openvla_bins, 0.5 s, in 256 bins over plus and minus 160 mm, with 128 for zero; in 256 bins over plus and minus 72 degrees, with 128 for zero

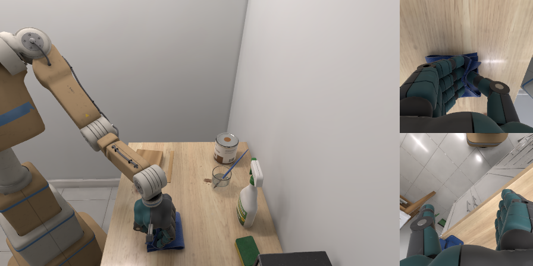R -425 457 430, -6 77 63, 65 -45 61, 156, tips 0 -96 181, 43 93 184, 14 93 184, -14 93 184, -43 93 184. L -152 341 846, -5 78 63, -100 0 -8, 4, tips 0 14 178, 43 -16 183, 14 -16 183, -14 -16 183, -43 -16 183. Camera 1757, 6 -77 -63

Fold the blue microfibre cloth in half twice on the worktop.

128 128 128 128 128 128 255 128 128 128 128 128 128 128 128 128 128 128 128 128 128 128 122 129 128 128 128 128 22 128 137 130 128 124 129 128 124 129 128 124 129 128 124 129
